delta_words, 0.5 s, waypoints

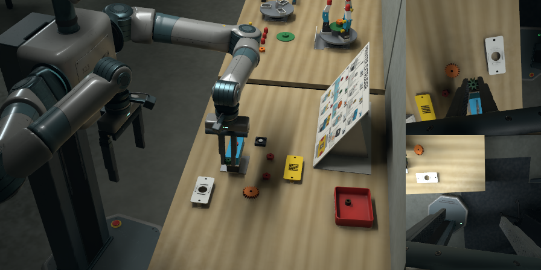R -240 970 1113, 0 100 0, -40 0 -92, 128. L 24 1210 1367, 0 100 0, -98 0 22, 22. Base. Camera 1333, -3 63 78, 100 5 0

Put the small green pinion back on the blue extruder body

R right 0 L right 17 up 44 away 78 tipaway 0 close 12
